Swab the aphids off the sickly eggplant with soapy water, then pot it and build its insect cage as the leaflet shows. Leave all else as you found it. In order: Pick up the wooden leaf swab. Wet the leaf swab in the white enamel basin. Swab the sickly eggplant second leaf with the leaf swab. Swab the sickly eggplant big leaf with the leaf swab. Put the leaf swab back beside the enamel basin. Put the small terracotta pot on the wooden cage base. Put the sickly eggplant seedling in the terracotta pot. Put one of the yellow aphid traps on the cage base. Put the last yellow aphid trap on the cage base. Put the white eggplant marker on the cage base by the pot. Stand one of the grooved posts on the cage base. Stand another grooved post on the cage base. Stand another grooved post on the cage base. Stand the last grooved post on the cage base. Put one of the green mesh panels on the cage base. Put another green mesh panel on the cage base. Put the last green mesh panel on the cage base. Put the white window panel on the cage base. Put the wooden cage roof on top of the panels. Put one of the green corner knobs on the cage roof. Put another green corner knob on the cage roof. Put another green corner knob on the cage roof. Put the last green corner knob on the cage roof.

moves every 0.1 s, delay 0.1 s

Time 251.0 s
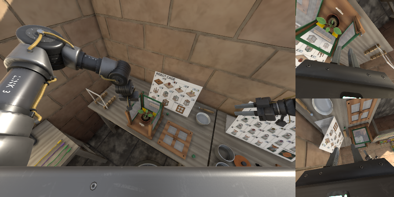C552 R617619323438570535450499413039e656551236 L465638352501596526400502498022e412539330 E500552

L447501523499479501500e469498492
L448501522500479501500e473498492
L446500523500479501500
L448500523500480501500
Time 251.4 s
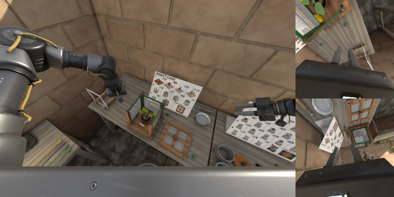C552 R617619322438570535450499413039e656551236 L443638361493597524405501469022e400539326 E500552

L446501524501480502500
L446502525501479502500
L445503524502479502500
L446504523503480502500e488504495
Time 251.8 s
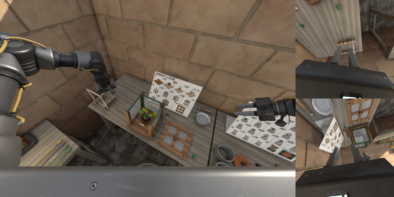C552 R617619322438570535450499413039e657551236 L421639371484596522418499442022e392542323 E500552

L445505523503480502500
L445505523503480502500e491514497
L444508523503480502500e491521497
L445510523504482502500
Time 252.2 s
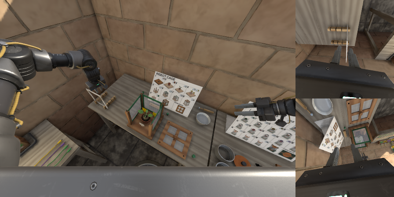C552 R617619323438570535450499413039e656551236 L398641381476595519438500421022e388547322 E500552

L453512520503486502500
L466515515502492501500
L481516510502497501500
L491513506
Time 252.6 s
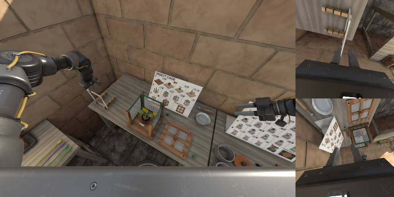C552 R617619322438570535450499413039e657551236 L383648388471594519450502414022e389554322 E500552

L498508503
L500504501500500500500
hold
L500500500
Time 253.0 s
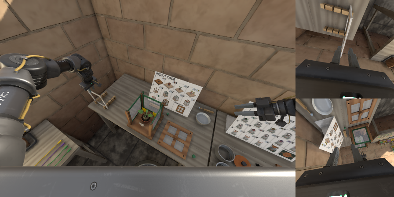C552 R617619322438570535450499413039e656551236 L382650388471594519450502414022e390556323 E500552

hold
L500501501
L498509503
L497519505500499500500
L496526505
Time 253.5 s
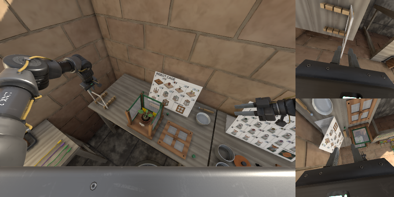C552 R617619323438570535450499413039e656551236 L382653390471594518450502413022e392559324 E500552

L496526504
L496519503
L497513502
hold
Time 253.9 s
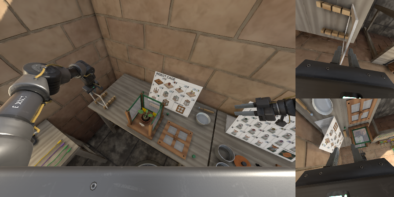C552 R617619322438570535450499413039e656551236 L380662391471594518451502413022e396566324 E500552

hold
hold
L500500500500500500478
hold
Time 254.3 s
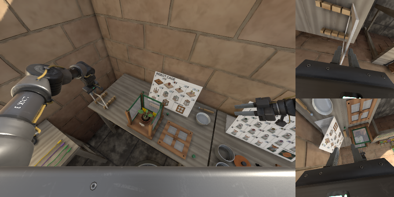C552 R617619322438570535450499413039e656551236 L380662391471594519451502413014e396567324 E500552

hold
hold
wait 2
L500495500
L500485500
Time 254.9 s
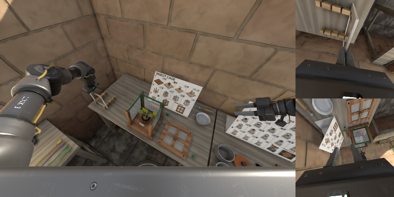C552 R617619322438570535450499413039e656551236 L380662391471594518450502413004e396566324 E500552

L500475501
L501470501
L503464499
L507456496
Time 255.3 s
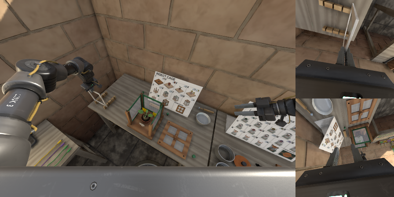C552 R617619322438570535450499413039e657551236 L381652391471594518450502413004e393558324 E500552

L512450493500502500500
L518448489500505500500
L522450487500511500500
L524455486499520500500
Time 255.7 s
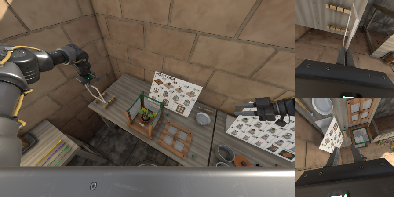C552 R617619322438570535450499413039e656551236 L387629387472594521444502417004e386543320 E500552

L524462487499527500500
L522467488499531500500
L521471488499531500500
L524473487499531499500
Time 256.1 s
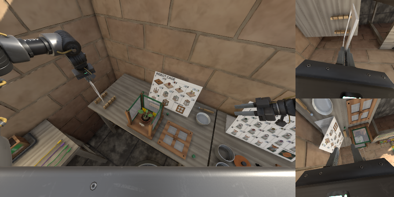C552 R617619322438570535450499413039e656551236 L395616383481594529419501442004e378532313 E500552

L527476485500531499500
L528478484500531500500
L530480483500531500500
L531482483500531500500
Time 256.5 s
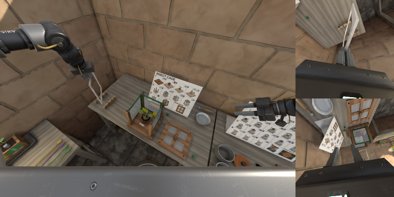C552 R617619322438570535450499413039e657551236 L406607377495594534402501482004e372527307 E500552

L532485482499531500500
L532485481499530500500
L532486479500530500500
L532488479500530499500
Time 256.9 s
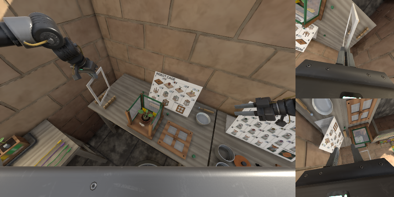C552 R617619322438570535450499413039e656551236 L421599368511594533405500531004e370524304 E500552

L532490479500531499500e501492497
L533491479500531500500
L533493479500531500500
L533495477499530500500
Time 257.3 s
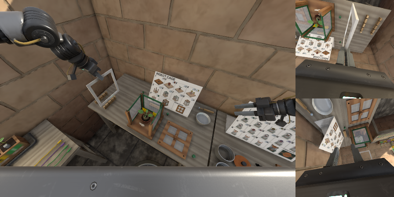C552 R617619323438570535450499413039e657551236 L433596360522594526423500564004e371521304 E500552

L532495476500530500500
L532494477500531500500
L532494476500531500500
L532493475500531500500
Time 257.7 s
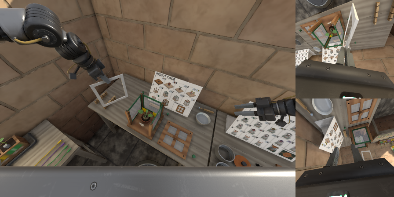C552 R617619322438570535450499413039e657551236 L446594351531594514458500591004e375519306 E500552

L532494476500531499500e516490508
L532495477500530500500
L532496478500530500500
L532497478500530500500
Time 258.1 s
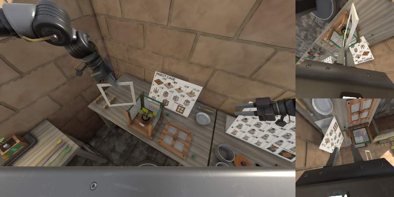C552 R617619322438570535450499413039e657551236 L459592341534594500501500600004e383516310 E500552

L533500477500530500500
L535503474500529500500
L533508474500524500500
L527513479499515499500
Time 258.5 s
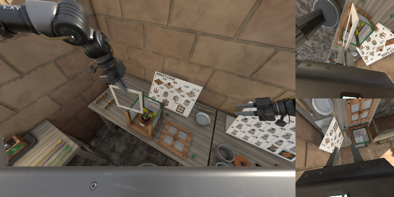C552 R617619322438570535450499413039e657551236 L473592331531594486541500591004e396514317 E500552

L518515487499507499500
L508513495
L502508498
L499504499
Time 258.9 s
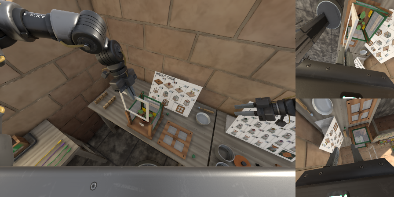C552 R617619322438570535450499413039e656551236 L480598326530594482550500587004e400517320 E500552

hold
hold
hold
hold
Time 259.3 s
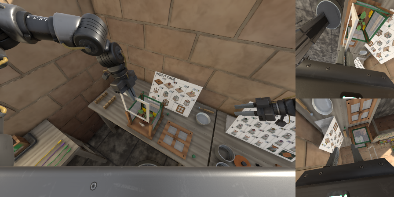C552 R617619323438570535450499413039e656551236 L480599326530594483550500587004e400518320 E500552

L500499500
L502500500
L504501500
L506502500501499501500
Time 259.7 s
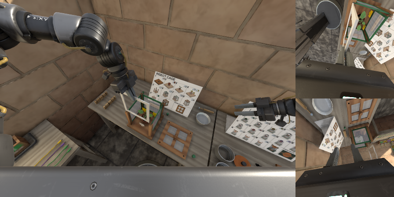C552 R617619322438570535450499413039e657551236 L481599326530594483550500587004e401518320 E500552

L505502500
L503504500
L501505500
L500506500
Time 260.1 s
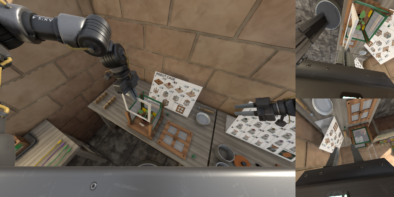C552 R617619322438570535450499413039e656551236 L482600326529594484549500587004e403518321 E500552

L499505500
L500505499e501500500
L500505499
L501505499
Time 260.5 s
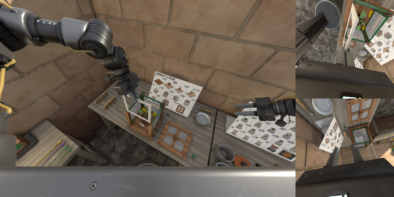C552 R617619322438570535450499413039e657551236 L482602326529594484549500587004e404519322 E500552

L501504499
L500504500
L499503500
L499502500
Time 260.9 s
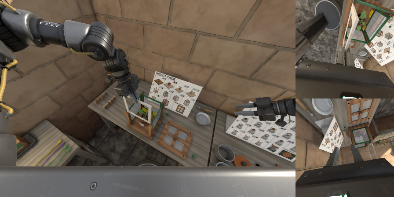C552 R617619322438570535450499413039e656551236 L482604326529594484549500587004e404520322 E500552

L500502500
L500503500
L500504500
L499506501
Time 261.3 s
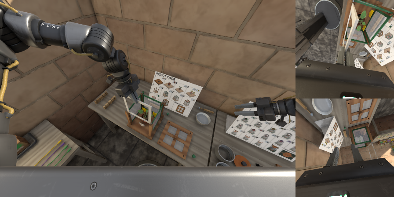C552 R617619323438570535450499413039e656551236 L483605326530594483549500587004e403521322 E500552

L499500500500500500500
L500498500500500501500
hold
hold
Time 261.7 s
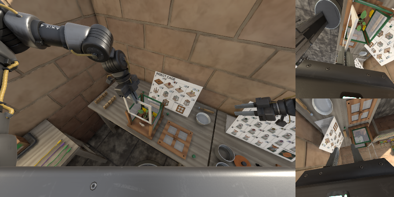C552 R617619322438570535450499413039e657551236 L483605326530594483549500587004e404521322 E500552

hold
hold
L499499500
L499497500
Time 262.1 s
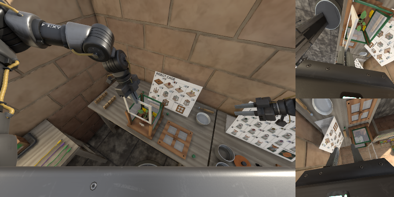C552 R617619323438570535450499413039e656551236 L483605326530594483549500587004e404521322 E500552

L500495500
L500497499501501502500
L500499498502501503500
L500501498
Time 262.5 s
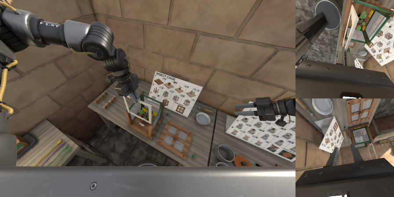C552 R617619322438570535450499413039e657551236 L483604326528595484550500587004e405519322 E500552

L499502499
hold
L499502500
L499503500
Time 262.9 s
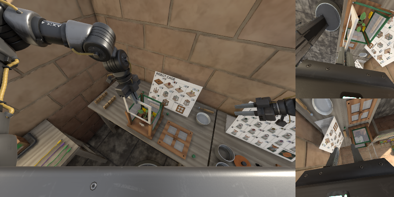C552 R617619322438570535450499413039e656551236 L482604326527595485550500587004e405519322 E500552

L500503499
L500502499
L500503499
L499503499
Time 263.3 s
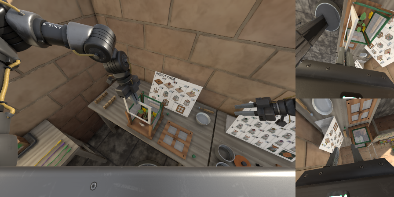C552 R617619322438570535450499413039e656551236 L482606326527595485550500587004e405520323 E500552

L499503500
hold
hold
hold
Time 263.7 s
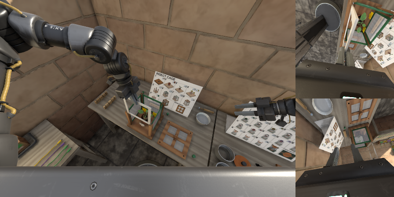C552 R617619322438570535450499413039e656551236 L482607326527595485550500587004e405521323 E500552

Re499495502 L500510499
L500521499
L500531500
L500536500
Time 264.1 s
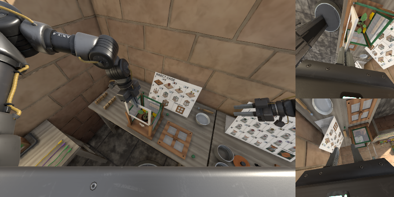C552 R617621323438570535450499413039e656552236 L482616326527595485550500587004e406527326 E500552

L499538500
L499537500
L499537500
L500536500
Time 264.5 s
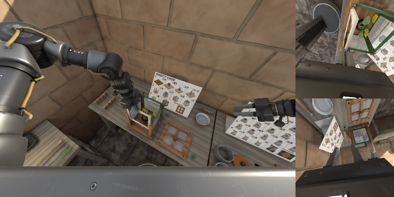C552 R617620322438570535450499413039e656552236 L482632326527595484550500587004e408539328 E500552

L499537501499500500500
L499537501e504525504
L500533501e505522503
L500529500e505520503
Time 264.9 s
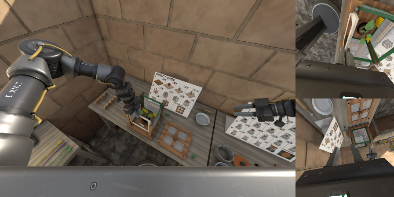C552 R617620322438570535450499413039e656551236 L482648326527595483550501587004e410550330 E500552

L500523499e504517501
L501518499
L501515499
L501511500
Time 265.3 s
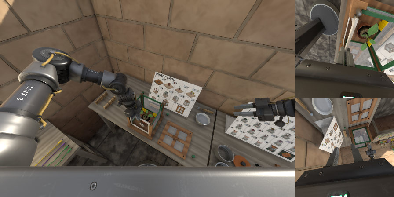C552 R617620322438570535450499413039e656551236 L482655326527595484550501587004e412556330 E500552

L500506500500500499500
hold
hold
hold
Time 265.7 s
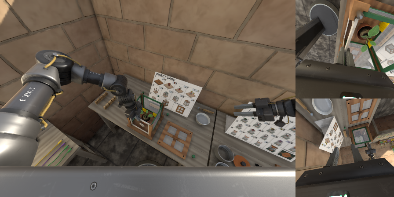C552 R617620323438570535450499413039e657551236 L482656326527595484550500587004e412557330 E500552

hold
L500500500
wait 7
R500500500500500500518 L500500500500500500516
hold
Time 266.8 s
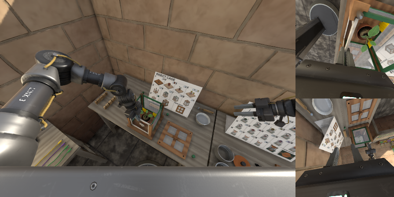C552 R617620322438570535450499413039e656551236 L482656326527595484550500587004e411557330 E500552

hold
hold
hold
hold
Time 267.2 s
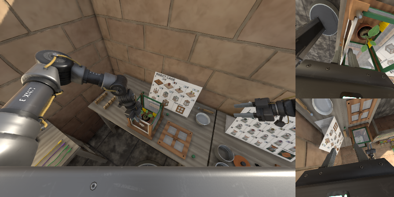C552 R617620323438570535450499413057e656551236 L482656326527595484550500587020e411557330 E500552

R498499499 L499498500
R492495499498501500500 L497489500
R484495498495504501500 L495479500
R474506497489510503500 L491469501500499500500
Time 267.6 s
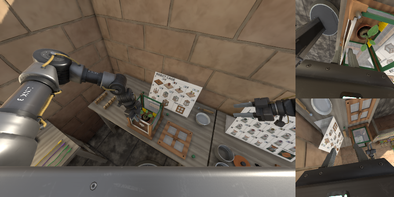C552 R614619322439571534448496415057e656551236 L481652326527595484550500587020e410554330 E500552

R469520497483515504500 L484465503500497500500
R469527497479519504500 L469467504500493501500
R472528496478520504500 L454474504500488502500
R473527496478521504500 L445481503500484502500
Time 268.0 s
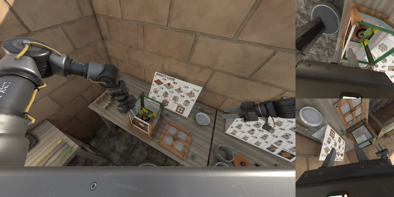C552 R600630321443577528428469438057e656554243 L467638328527595488539500592020e397544325 E500552

R473528495478521503500 L442487501500481501500e447486472
R475528495479522502500 L441492500500481501500e447491468
R476528494479522502500 L441494500500481501500
R478528495479522502500 L442495500500481501500
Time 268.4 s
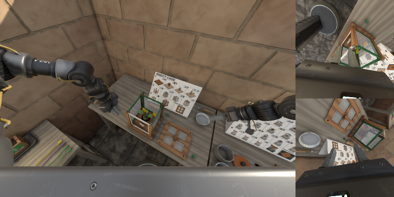C552 R591642319447582520416452475057e655559253 L443634328529596496512500599020e374540312 E500552

R478527495480523501500 L442494501500481501500
R477528495480523500500 L441495501500481500500
R476527494480523500500 L441496500500482500500e460501453
R476528495481524500500 L441497501501482500500e467502454
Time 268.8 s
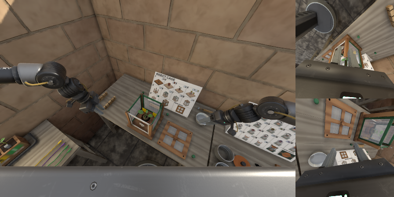C552 R581653317452587513415450518057e652566264 L419632328529596504485500599020e356541293 E500552

R476529495481524499500 L441496504501482499500e470505453
R476530495481524498500 L442495503500482499500e474508454
R477529495482524497500e483519530 L445494501500483499500e478508456
R477529496482525497500 L454496499500488499500e484510465
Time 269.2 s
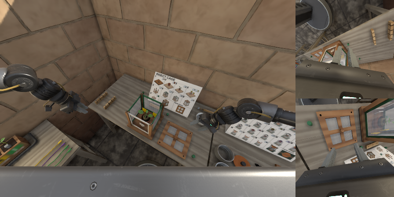C552 R572664315457590505425461553057e645574276 L398630329529595511464500593020e344543274 E500552

R477528497483525496500 L465497499500493499500e488510474
R477531497483525496500 L477498499500497500500
R478532497484525495500 L487498500
R480532496484525495500 L495499501
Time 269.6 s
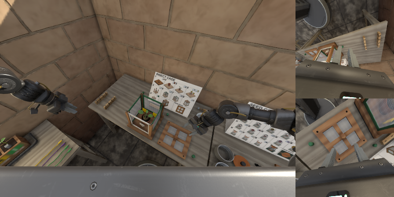C552 R563677314463593498448481583057e636584287 L387630329529595513458500591020e342547267 E500552

R482531495485524495500
R485529496489519496500
R487526497493512497500
R491518499497506498500
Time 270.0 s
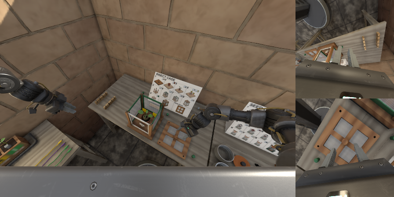C552 R556689312466594491472499596057e627594292 L386630329529595513458500591020e341547266 E500552

R494511499499502499500
hold
hold
hold
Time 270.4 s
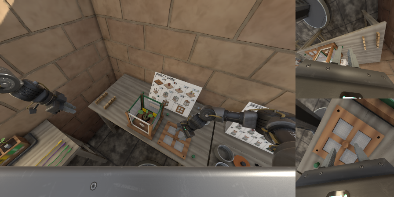C552 R554692312467594491474500597057e625596293 L386630329529595513458500591020e341547266 E500552

R499507500
R497515500
R496522500
R496523500
R495523499
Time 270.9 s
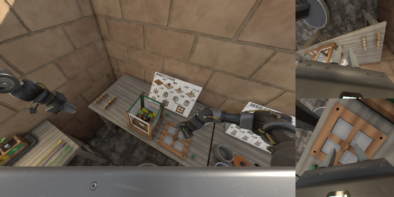C552 R553699312467594491474500596057e621601293 L386630329529595513458500591020e341547267 E500552

R495520498500500500500
R496515498
R498510499
hold
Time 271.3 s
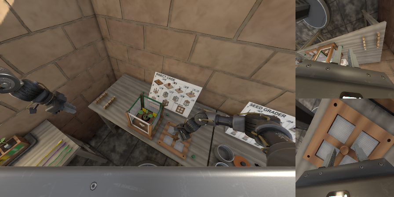C552 R552706311467594491474500596057e618605293 L386630329529595513458500591020e341547266 E500552

hold
hold
R500500500500500500460
R500500500500500500460
R500500500500500500460
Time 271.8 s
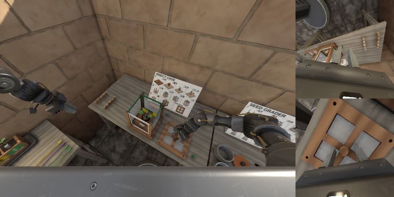C552 R551707311467594491474500596047e618605293 L386630329529595513458500591020e341547266 E500552

R500500499500500500460
R501500500500500500472
hold
R501500500
